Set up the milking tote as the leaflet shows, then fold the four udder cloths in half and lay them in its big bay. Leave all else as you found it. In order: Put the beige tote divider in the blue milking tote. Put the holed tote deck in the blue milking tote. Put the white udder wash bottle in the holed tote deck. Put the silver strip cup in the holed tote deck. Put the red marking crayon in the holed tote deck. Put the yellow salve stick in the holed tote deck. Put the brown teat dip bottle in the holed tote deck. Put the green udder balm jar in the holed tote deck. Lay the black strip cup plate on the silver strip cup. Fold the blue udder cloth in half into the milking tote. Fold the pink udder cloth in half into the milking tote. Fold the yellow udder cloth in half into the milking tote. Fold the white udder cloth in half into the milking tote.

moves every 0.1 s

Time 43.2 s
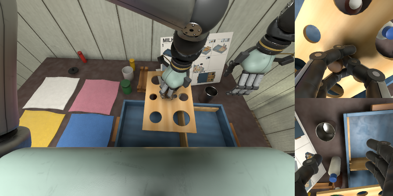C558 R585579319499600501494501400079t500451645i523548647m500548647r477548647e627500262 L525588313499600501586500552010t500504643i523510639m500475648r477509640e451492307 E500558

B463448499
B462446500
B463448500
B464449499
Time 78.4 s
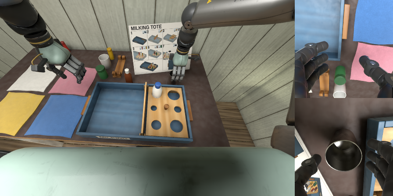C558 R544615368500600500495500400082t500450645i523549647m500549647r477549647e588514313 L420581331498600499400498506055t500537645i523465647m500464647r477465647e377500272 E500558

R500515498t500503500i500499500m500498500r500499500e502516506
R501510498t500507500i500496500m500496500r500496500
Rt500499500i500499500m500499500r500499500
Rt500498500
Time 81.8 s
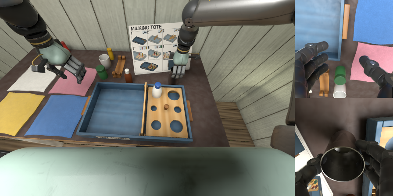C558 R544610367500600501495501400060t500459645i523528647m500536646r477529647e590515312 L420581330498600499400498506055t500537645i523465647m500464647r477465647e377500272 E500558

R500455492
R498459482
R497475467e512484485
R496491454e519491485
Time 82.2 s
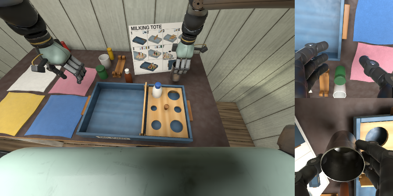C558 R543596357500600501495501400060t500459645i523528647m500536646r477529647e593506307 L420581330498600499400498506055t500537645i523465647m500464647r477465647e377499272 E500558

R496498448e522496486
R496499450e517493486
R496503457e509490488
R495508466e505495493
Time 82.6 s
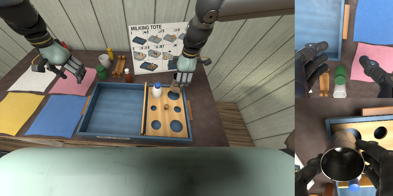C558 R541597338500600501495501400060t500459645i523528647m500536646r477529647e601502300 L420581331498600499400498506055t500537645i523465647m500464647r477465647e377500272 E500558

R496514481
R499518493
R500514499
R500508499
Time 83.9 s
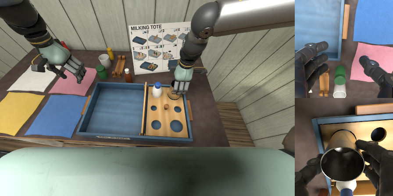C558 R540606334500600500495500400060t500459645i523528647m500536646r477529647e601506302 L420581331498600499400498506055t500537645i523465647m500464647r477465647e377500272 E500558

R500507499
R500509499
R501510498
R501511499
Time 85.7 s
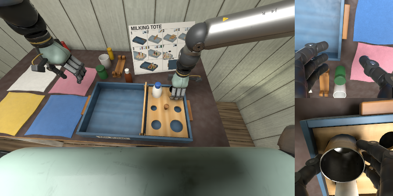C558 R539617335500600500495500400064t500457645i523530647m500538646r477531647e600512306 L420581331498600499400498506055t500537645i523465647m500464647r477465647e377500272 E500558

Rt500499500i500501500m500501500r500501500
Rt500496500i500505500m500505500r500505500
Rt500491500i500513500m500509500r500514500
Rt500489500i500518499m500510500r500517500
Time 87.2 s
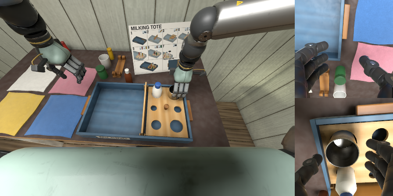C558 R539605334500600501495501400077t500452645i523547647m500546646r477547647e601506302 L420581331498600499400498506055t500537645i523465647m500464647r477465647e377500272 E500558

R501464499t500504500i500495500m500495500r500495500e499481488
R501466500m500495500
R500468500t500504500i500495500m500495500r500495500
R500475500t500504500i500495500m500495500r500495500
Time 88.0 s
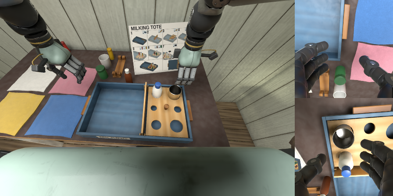C558 R539586335500600501495501400059t500460645i523537647m500537646r477537647e601497296 L420581331498600499400498506055t500537645i523465647m500464647r477465647e377500272 E500558

Rt500501500i500499500m500499500r500499500
Rt500501500
B502504500
B505511500
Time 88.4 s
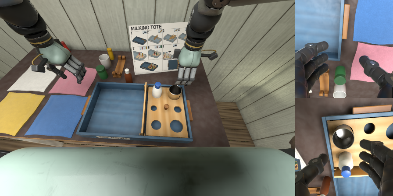C558 R539586335500600501495501400055t500463645i523536647m500536646r477536647e601497296 L420581331498600499400498506055t500537645i523465647m500464647r477465647e377500273 E500558

B508519500
B511526500
B515534500
B518541500
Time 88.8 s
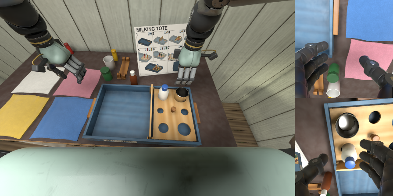C558 R539586335500600501495501400055t500463645i523536647m500536646r477536647e600497296 L420581331498600499400498506055t500537645i523465647m500464647r477465647e376500273 E500558

B521546501
B523551501
B524556501
B526560500
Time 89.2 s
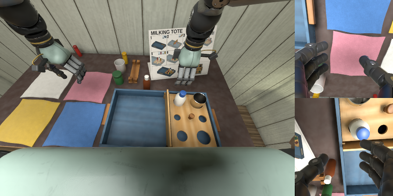C558 R539586335500600500495500400055t500463645i523536647m500536646r477536647e601497296 L420581331498600499400498506055t500537645i523465647m500464647r477465647e377500272 E500558

B528563500
B529564501
B528564501
B528563500
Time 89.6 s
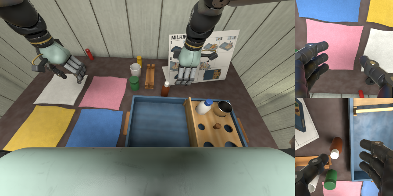C558 R540586335500600500495500400055t500463645i523536647m500536646r477536647e602497295 L420581331498600499400498506055t500537645i523465647m500464647r477465647e377500272 E500558

B528562500
B527561501
B525558501
B523553501
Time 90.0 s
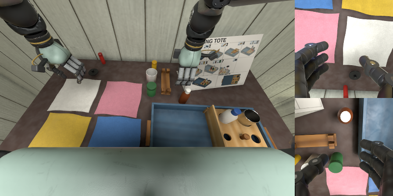C558 R540586335500600500495500400055t500463645i523536647m500536646r477536647e602497295 L420581331498600499400498506055t500537645i523465647m500464647r477465647e377500272 E500558

B521548501
B519543500
B516536500
B513528500
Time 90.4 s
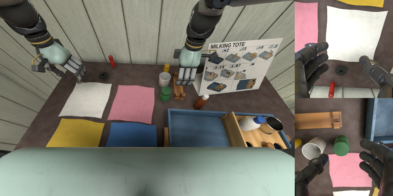C558 R540586334500600500495500400055t500463645i523536647m500536646r477536647e602497295 L420581330498600499400498506055t500537645i523465647m500464647r477465647e378499272 E500558

B510521500
B506514500
B502507500
hold
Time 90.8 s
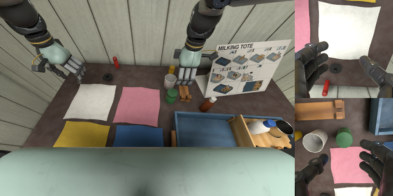C558 R540586334500600500495500400055t500463645i523536647m500536646r477536647e602497295 L420581330498600499400498506055t500537645i523465647m500464647r477465647e378499272 E500558

hold
hold
hold
hold
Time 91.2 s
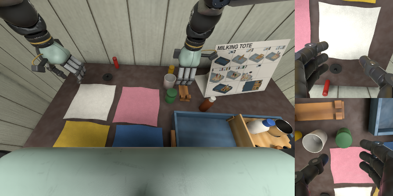C558 R539586335500600501495501400055t500463645i523536647m500536646r477536647e601497296 L420581331498600499400498506055t500537645i523465647m500464647r477465647e377500272 E500558

hold
hold
hold
hold
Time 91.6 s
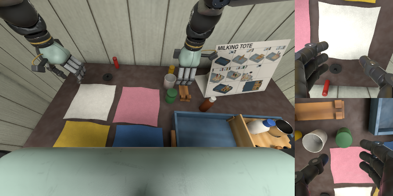C558 R539586335500600500495500400055t500463645i523536647m500536646r477536647e601497296 L420581331498600499400498506055t500537645i523465647m500464647r477465647e377500272 E500558

R501500505e495497501 L503500507501500500500
R501501512e492497503 L506502516
R502503522e489500508 L511503528502500500500
R503505530e486503511 L514503537503500499500
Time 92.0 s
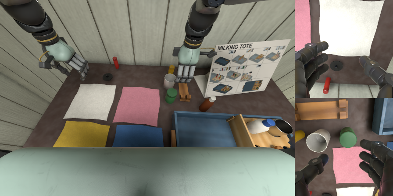C558 R540587340500600500495500400055t500463645i523536647m500536646r477536647e599496297 L422582338498600500400498506055t500537645i523465647m500464647r477465647e381498278 E500558

R503506534 L515503542504500499500
R503505533 L514504541504500499500
R502504533 L515503541505501499500
R503504533 L515503542505501499500
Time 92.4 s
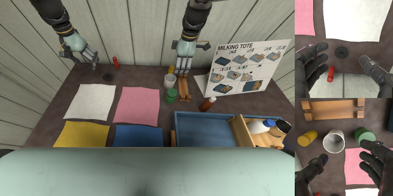C558 R541589355500600500495500400055t500463645i523536647m500536646r477536647e592498302 L428583356500600506400499506055t500537645i523465647m500464647r477465647e390498289 E500558

R503506532 L514502542504500500500e529501527
R502508531 L514503544504500500500e531502527
R502508526 L514506544505500499500e529507526
R502507523 L514509543505500499500m500501500e526515527
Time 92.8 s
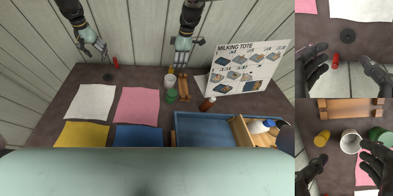C558 R542593369500600500495500400055t500463645i523536647m500536646r477536647e584502308 L434586376500599511400500506055t500537645i523465647m500464647r477465647e403500300 E500558

R502508520 L511510537505500500500e521520525
R501509519 L509511530504500500500t500499500i500501500m500502500r500501500e516523522
R501510518 L509513526504500500500t500496500i500502500r500502500
R501510518 L509514523504500500500t500499500r500501500
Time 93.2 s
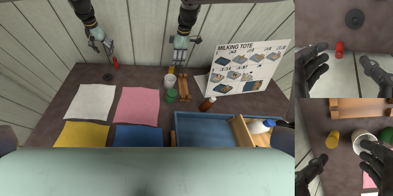C558 R542597378500600500495500400055t500463645i523536647m500536646r477536647e577506312 L439591391501599516400500506053t500537645i523465647m500465647r477465647e411508309 E500558

R501511518i500499500m500499500r500499500 L508515522505500500500t500497500i500502500m500502500r500502500
R501510517 L506515520505500499500t500492499i500505499m500505499r500505499e510520514
R501508513500501500500 L505512516t500498500i500501500m500501500r500501500e509520512
R500505508 L503508510502500500500t500501500
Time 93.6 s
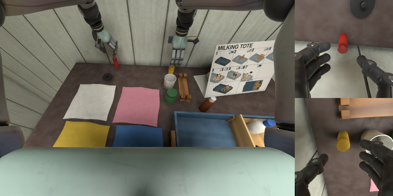C558 R543602385500600500494500400055t500463645i523536647m500535646r477536647e571511316 L442598400502598521400500506045t500532644i523469646m500468646r477468646e415515314 E500558

R500502503 L502503504
hold
L501498498501500500500
hold
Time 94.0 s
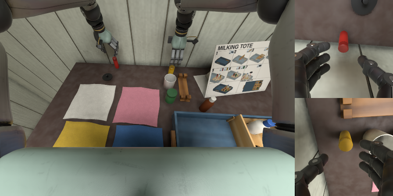C558 R542602386500600500494500400055t500463645i523536647m500535646r477535647e570512316 L442598401501597523400500506049t500534645i523467647m500467647r477467647e416516315 E500558

hold
R500506498 L500506502
R500513497t500501500i500499500r500499500 L500514506
R499519497t500503500i500498500m500498500r500498500 L501524510
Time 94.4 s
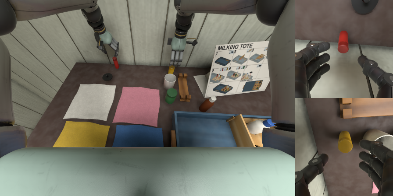C558 R542605386500600500494500400055t500463645i523535647m500535646r477535647e571514317 L442602403501597523400500506049t500534645i523467647m500467647r477467647e417518316 E500558

R499522497t500501500m500499500e502519507 L501530513t500499500i500501500m500501500r500501500
R500522497t500503500i500498500m500498500r500498500 L500528511t500497500i500502500m500502500r500502500
R501518498t500508499i500496499m500496499r500496499 L500521507t500499500r500501500e510522508
R500515498t500501500i500499500m500499500r500499500 L500517503t500497500r500502500e508521507
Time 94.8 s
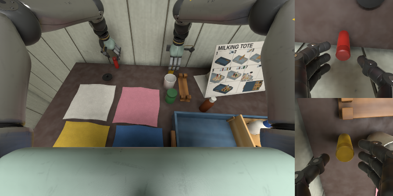C558 R542615386500600500494500400050t500466645i523533647m500533646r477533647e572520318 L442613408501597522400500506047t500533645i523469647m500468647r477468647e421527319 E500558

R499514498t500505500i500497500m500497500r500497500 L500516501t500491498i500505499m500505499r500505499
R500511499t500498500i500501500m500501500r500501500 L500513501t500499500i500501500m500501500r500501500
R500507499 L500509501
Rt500497500i500501500m500501500r500501500 Lt500503501r500499500
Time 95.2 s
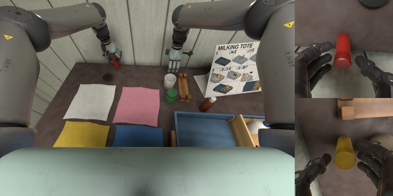C558 R542620386500600500494500400047t500467644i523532646m500532646r477532646e572523320 L443619409501597523400500506042t500530644i523471646m500470647r477470646e423532321 E500558

R500500498
hold
L500499498
hold
hold
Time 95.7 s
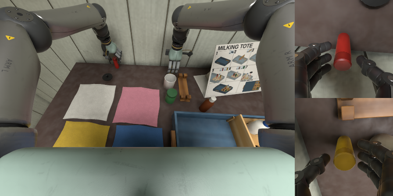C558 R542620386500600500494500400049t500466644i523533646m500533646r477533646e572523320 L443620409501597523400500506044t500532645i523470647m500470647r477470646e423532321 E500558

hold
L500499497
hold
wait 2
Rt500503500i500497500m500497500r500497500 Lt500497500i500504500m500504500r500503500
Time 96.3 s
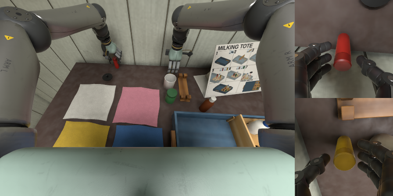C558 R542620386500600500494500400049t500466644i523533646m500533646r477532646e572523320 L443620409501597523400500506044t500532645i523470647m500470647r477470646e422532321 E500558

Rt500506500i500495500m500494500r500495500 Lt500493500i500505500m500505500r500506500
Rt500509500m500496500 Lt500495500i500505500m500505500r500510500
Rt500504500i500495500m500496500r500495500 Lt500495500i500505500m500505500r500504500
Rt500504500i500495500m500496500r500495500 Lt500495500i500505500m500505500r500504500
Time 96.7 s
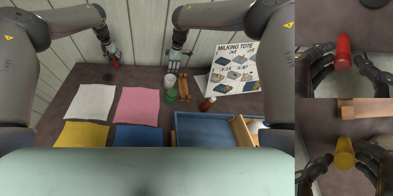C558 R542620386500600500494500400038t500472644i523527646m500528646r477527646e572523320 L443620409501597523400500506032t500526645i523476647m500476647r477477646e422532321 E500558

Rt500503500i500495500m500496500r500495500 Lt500498500i500501500m500501500r500499500
Rt500500501i500501500m500501500r500501500 Lt500492498i500504499m500504499r500504499
Rt500507498i500497499m500497499r500497499 Lt500483493i500509497m500509497r500510497
Rt500517495i500492498m500491498r500492498 Lt500475489i500514496m500514496r500515496
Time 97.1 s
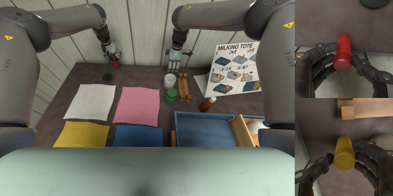C558 R542620386500600500494500400033t500475644i523524646m500526646r477524646e572523320 L443620409501597523400500506024t500519643i523483645m500477647r477483645e422532321 E500558

Rt500526489i500486496m500485496r500486496 Lt500480491i500510497m500515495r500511497
Rt500521491i500489497r500489497 Lt500485495m500519495r500506499
Rt500515495i500493499m500484497r500494499 Lt500492498i500502500m500516496r500500501
Rt500508498i500497500m500486497r500501501 Lt500497500i500500501m500513497r500496502
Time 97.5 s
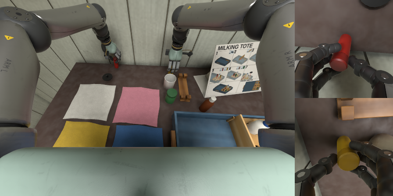C558 R542620386500600500494500400030t500482643i523518645m500529647r477512643e572523320 L443620409501597523400500506024t500516642i523487644m500474648r477491643e422532321 E500558

Rt500502500i500500501m500489498r500505502 Lt500500501i500498501m500511497r500495502
Rt500499501i500503501m500491499r500507503 Lt500501501i500496501m500510498r500495502
Rt500498501m500492499r500506502 Lt500502501i500495501m500509498r500495502
Rt500499501i500503501m500493499r500505501 Lt500502500m500507498
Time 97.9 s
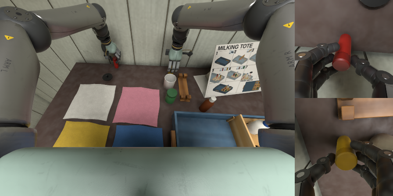C558 R542620386500600500494500400032t500477645i523520646m500527647r477519646e572523320 L442620409501597523400500506025t500520644i523483645m500477647r477485646e423532321 E500558

Lr500497501
Rt500501500i500501500m500495499 Lm500505499
Rm500496499 Lt500499500m500504499r500498500
Rt500501499i500501500 Lt500497500m500505499r500499500
R501498498m500497499r500501500 L500498498t500496499i500501500r500501499
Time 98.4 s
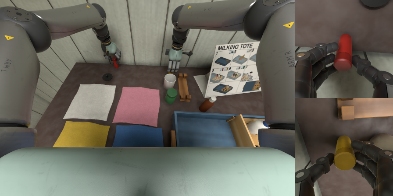C558 R542620386500600500494500400033t500475645i523521646m500526647r477521646e572523320 L443620409501597523400500506026t500522645i523482646m500478647r477482646e423532321 E500558

R501497498 L500496498t500495499
R500494498t500501500 L500492498t500496499r500501500
R500490498t500503499m500496499r500499500 L501488498t500497499
R501488498t500505499i500499500m500495499 L501482495t500499500i500499501m500504499r500499501
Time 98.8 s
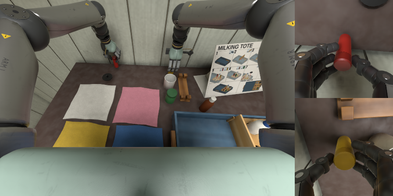C558 R542618385500600500494500400033t500475645i523522646m500525647r477522646e573521319 L443617409501597523400500506025t500521645i523483646m500478647r477483646e422530321 E500558

R501488498r500498500 L500474491
R500482497 L500465487t500499500m500503499
R500471497t500503499m500496499 L500457482t500499500i500499500r500499500
R500464496t500502500r500501500 L503457477500501500500
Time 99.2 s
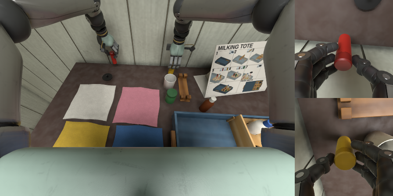C558 R542610385500600500494500400032t500476645i523521646m500526647r477520646e573517317 L443603404501597523400500506026t500522645i523481647m500478647r477483647e417521317 E500558

R500461494t500501500i500501500m500496499 L509461473500503500500e489474487
R500461492 L514470470499508500500
R501461491t500501500m500497499 L518479469499513500500
R502464487r500501500 L522488469500516500500
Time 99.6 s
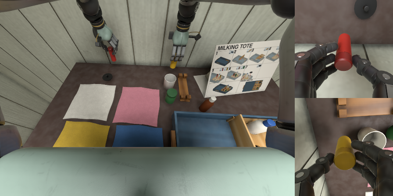C558 R542593383500600500494500400033t500475645i523522646m500526647r477521646e573508314 L448590392504597523402500517026t500522645i523481646m500478647r477482646e410512311 E500558

R502467481 L525493468500518500500t500499499
R504473473e514478484 L528496466499518500500
R505480466e521480482 L528496465499518500500
R505486463e525486483 L528495465500518500500
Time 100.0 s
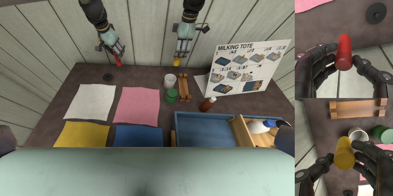C558 R543582372500600500494500400033t500475645i523522646m500526647r477522646e581498306 L460588378509597521410500543027t500523645i523481646m500478647r477482646e405509306 E500558

R505490462i500501500e523486481 L527495465500518500500t500496499i500501500m500503499r500501500
R506493461e522485479 L527495465499518499500t500494499m500504499
R506494461e522490481 L526495465499517499500i500502499r500502499
R508494462 L527495465500517500500
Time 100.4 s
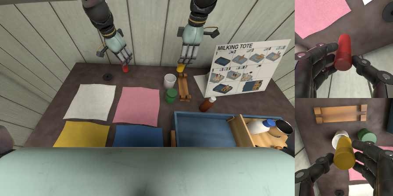C558 R545578356500600501494501400033t500475645i523523646m500526647r477522646e592492297 L471586363515597517424500565025t500521645i523482646m500478647r477483646e403506304 E500558

R510493462m500498500 L528496465500518500500t500497499i500501500r500501500
R514494464 L527495466499518500500t500499499i500499500r500499500e506493499
R518496466 L526496467499518500500t500499500m500504499e508492500
R522497467 L527496466500518500500t500499500
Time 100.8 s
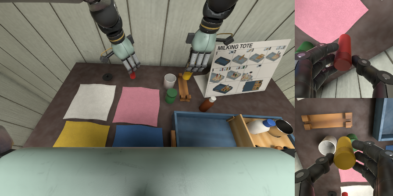C558 R551576341500600501494501400033t500475645i523523646m500526647r477522646e604492288 L483585349519597513444500583026t500522645i523482646m500478647r477483646e405503304 E500558

R526498470 L528496465500518500500t500499500
R530499474 L526496466500517500500i500499501
R533498477e526507475 L526496466500518499500
R534498479e524508474 L526495466499518499500m500503499
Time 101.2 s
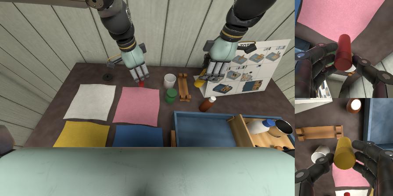C558 R564576329499600501494500400033t500475645i523523646m500526647r477522646e617495277 L495583334522597508469499595026t500522645i523481647m500478647r477483646e409501304 E500558

R533498479 L526495466499517500500t500499500r500499501
R533499480 L526496465500517500500e519492503
R533500481e519509474 L526497464500518500500e520491502
R528500483e512502475 L522497469500515500500
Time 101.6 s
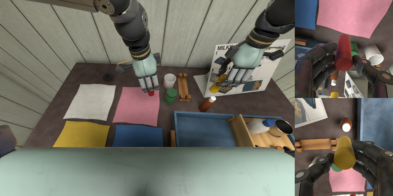C558 R578576321499600500494500400033t500475645i523523646m500526647r477522646e627500265 L506582319522597502495499600026t500523645i523481647m500478647r477482647e416497305 E500558

R519499487e506499481 L516496477500511499500
R510498493e502498490 L509497487499507499500
hold
hold
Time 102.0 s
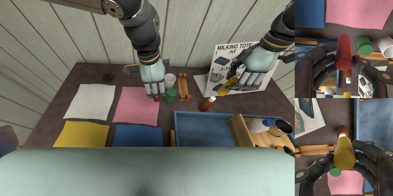C558 R584576318499600500494500400033t500475645i523523646m500526647r477522646e629500259 L511581313523597498506500600026t500523645i523481647m500478647r477481647e420496306 E500558

R499499499
hold
hold
hold
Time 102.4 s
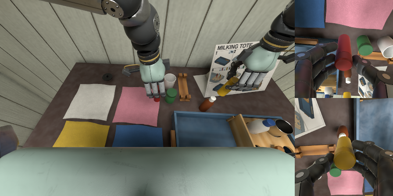C558 R585576318500600500494500400033t500475645i523523646m500526647r477522646e629500259 L511581313523597498506500600026t500523645i523481647m500478647r477481647e420496306 E500558

R497498499 L498499499
hold
hold
R499499498
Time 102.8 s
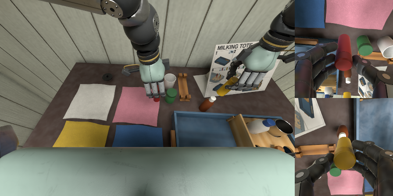C558 R584576318500600500494500400033t500475645i523523646m500526647r477522646e629499259 L511581313523597498506500600026t500523645i523481647m500478647r477481647e420496306 E500558

hold
hold
B498496500
B495489500
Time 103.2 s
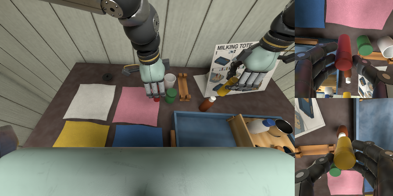C558 R584576317500600500494500400033t500475645i523523646m500526647r477522646e630499259 L511581313523597498506500600026t500523645i523481647m500478647r477481647e421496306 E500558

B492481500
B488473500
L503498498501500501500 B485465500
B482459500
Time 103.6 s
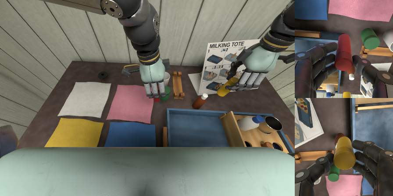C558 R584575317500600500494500400033t500475645i523523646m500526647r477522646e630500259 L511581312523597499506500600026t500523645i523481647m500478647r477481647e421496305 E500558

B480454500
B478449500
B476445500
B473440500
